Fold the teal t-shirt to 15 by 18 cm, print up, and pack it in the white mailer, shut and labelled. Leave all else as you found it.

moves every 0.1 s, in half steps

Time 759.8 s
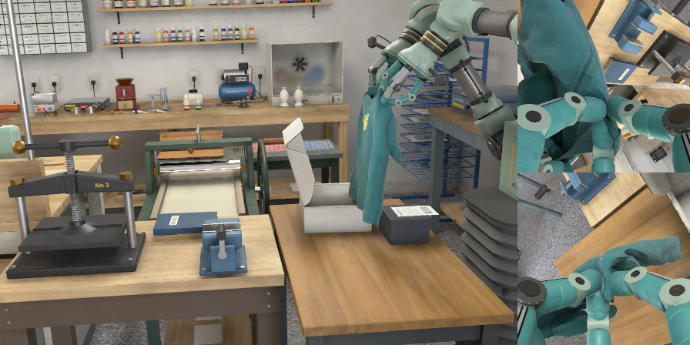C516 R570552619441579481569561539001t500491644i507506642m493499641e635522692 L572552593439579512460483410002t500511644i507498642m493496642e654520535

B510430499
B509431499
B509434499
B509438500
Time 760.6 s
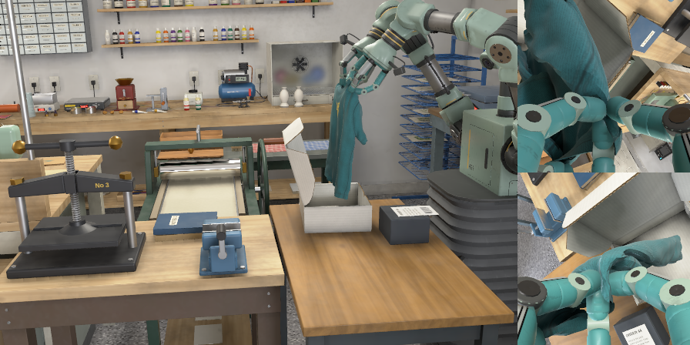C516 R559552669441579481569561539001t500491644i507506642m493499641e625522740 L561552643439579512459482410002t500511644i507498642m493496642e643521583

B503480500
hold
hold
hold
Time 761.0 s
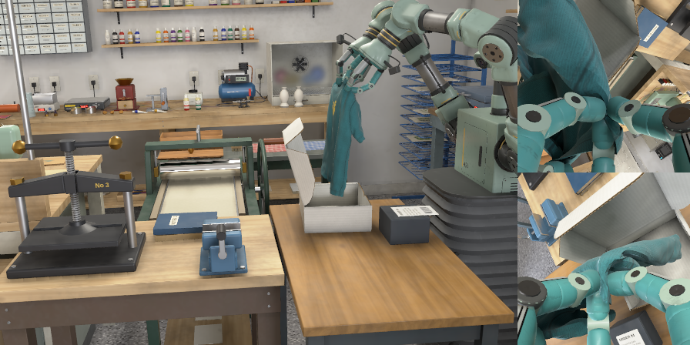C516 R558552674441579481569561539001t500491644i507506642m493499641e624522745 L560552647439579512459482410002t500511644i507498642m493496642e642521588

hold
hold
hold
hold
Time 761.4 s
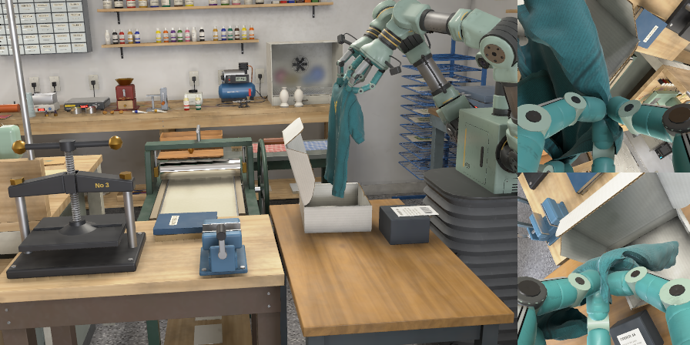C516 R558552673441579481569561539001t500491644i507506642m493499641e624522745 L560552646439579512459483410002t500511644i507498642m493496642e642520588

hold
hold
hold
hold
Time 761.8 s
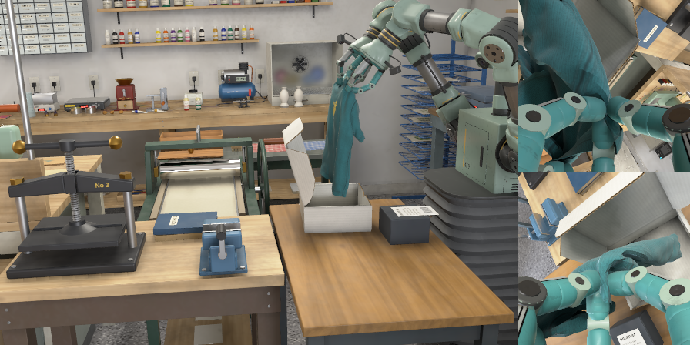C516 R558552673441579481569561539001t500491644i507506642m493499641e624522745 L560552646439579512459483410002t500511644i507498642m493496642e642520588

hold
hold
L502498501
hold
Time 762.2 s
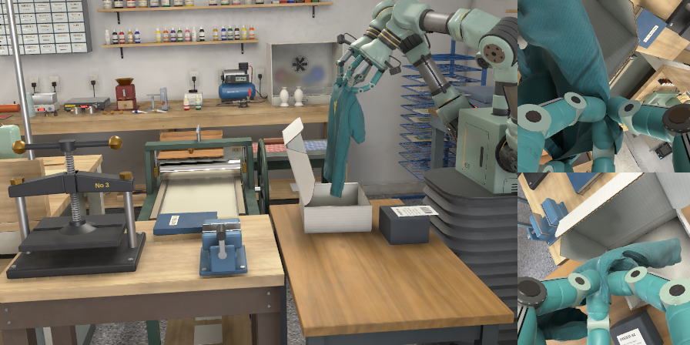C516 R558552673441579481569561539001t500491644i507506642m493499641e624522745 L560552646439579512459482410002t500511644i507498642m493496642e642520588

hold
hold
hold
hold
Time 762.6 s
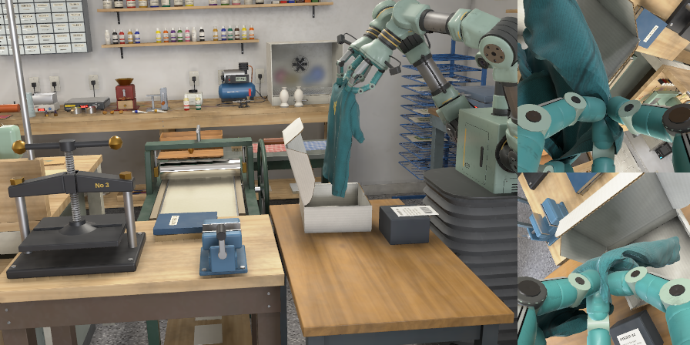C516 R558552673441579481569561539001t500491644i507506642m493499641e624522745 L560552646439579512459483410002t500511644i507498642m493496642e642520588

hold
hold
hold
hold
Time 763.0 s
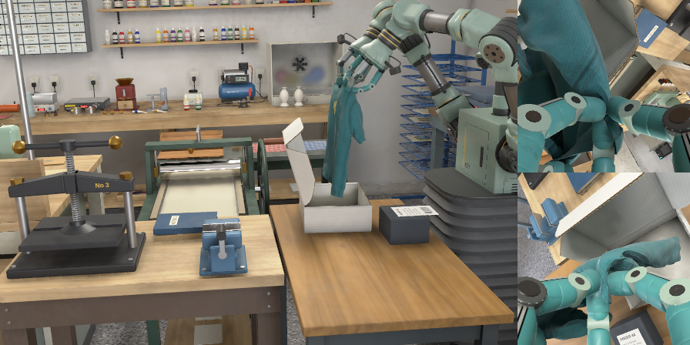C516 R558552673441579481569561539001t500491644i507506642m493499641e624522745 L560552647439579512459483410002t500511644i507498642m493496642e642520588

hold
hold
hold
hold
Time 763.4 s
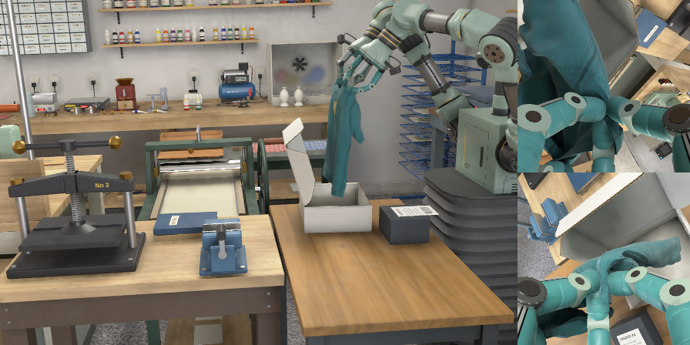C516 R558552673441579481569561539001t500491644i507506642m493499641e624522745 L560552647439579512459482410002t500511644i507498642m493496642e642520588

hold
hold
hold
hold
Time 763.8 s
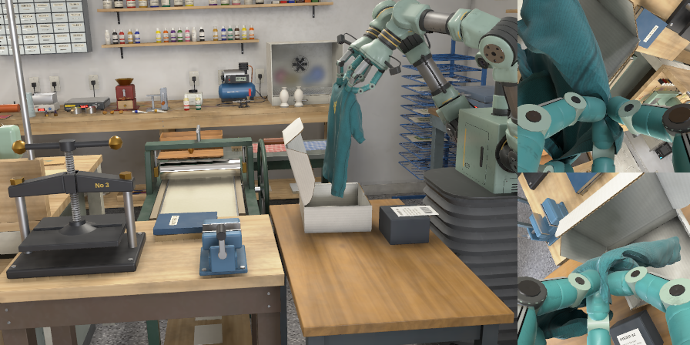C516 R558552673441579481569561539001t500491644i507506642m493499641e624522745 L560552647439579512459482410002t500511644i507498642m493496642e642520588

hold
hold
R503502503 L502502501
R506510505 L506508505502498499500
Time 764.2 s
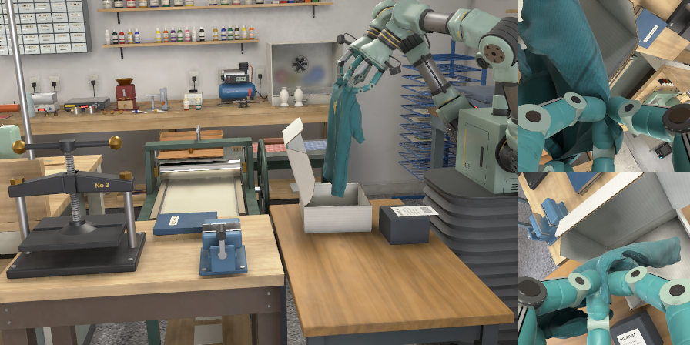C516 R558552673441579481569561539001t500491644i507506642m493499641e624522745 L560552647439579512459482410002t500511644i507498642m493496642e642520588

R509520508500502500500 L507520508
R512528511 L510528512503496497500
R514536512501504498500 L510536514505496496500
R514542512501504498500 L512540513505496496500
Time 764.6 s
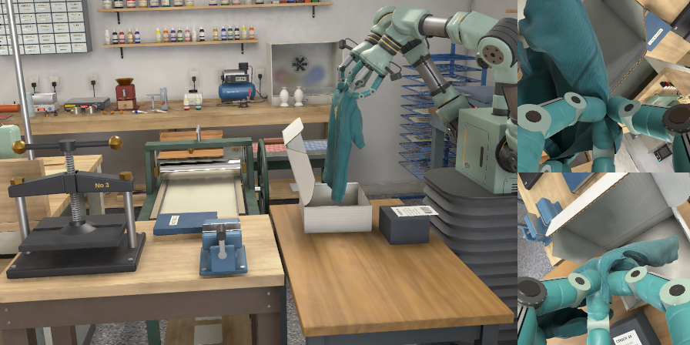C516 R559557675441579482570561538001t500491644i507506642m493499641e623523748 L561557648440579512461485409002t500511644i508498642m493496642e641521588

R516544512501504498500 L514544512505496496500
R516542510501504498500 L516542510505496496500
R519540509 L517540507505496494500
R523538506501502498500 L518538505505494494500
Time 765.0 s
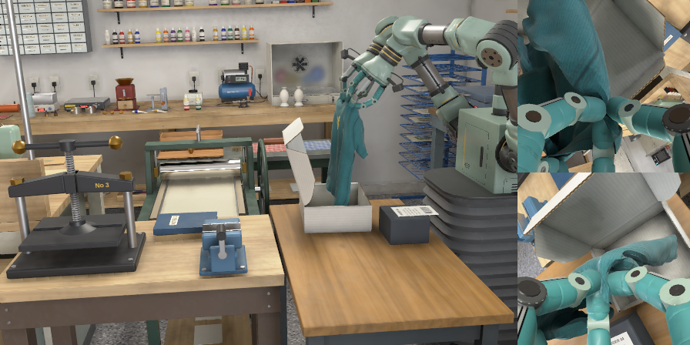C516 R561565676442580484572559537001t500491644i508506642m493499641e623525751 L563565650442580513463488408002t500511644i508498642m493496642e639522586

R526538505501500496500 L522540504503494495500
R528540504 L526540503503494495500
R528540504499500496500 L528538502503494495500
R528538502499500496500 L525538501505494494500
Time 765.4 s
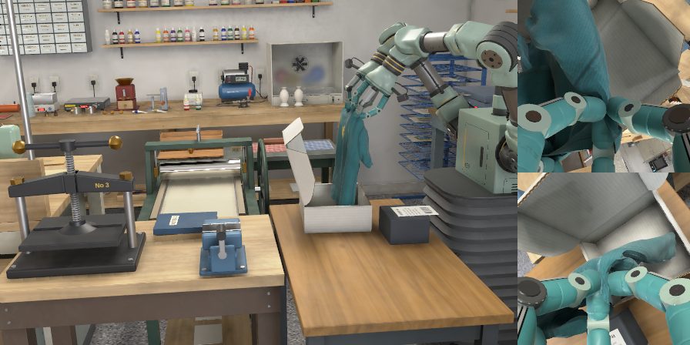C516 R565572677444581484573558537001t500491644i508506642m493499641e622526753 L566572651444582513466491406002t500511644i508498642m493496642e639523585

R523536501 L521536502
R517534501 L515534502
R509530502 L508530500
R502526501 L500526500
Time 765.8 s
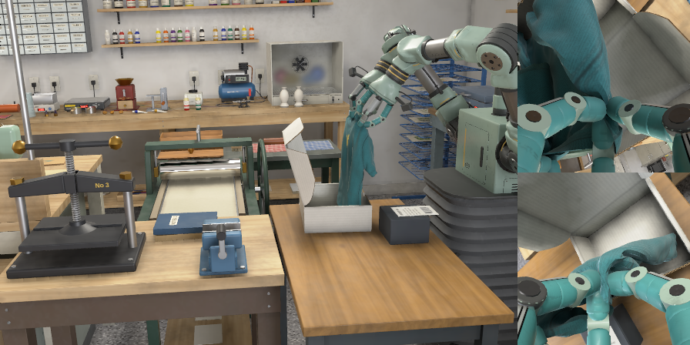C516 R568578677445582484574557537001t500491644i507506642m493499641e621527754 L569578651445582513467493406002t500511644i508498642m493496642e638524584

R498524501 L494522500
R494522500 L490522501
R486520502 L482520501
R478518503 L473518502
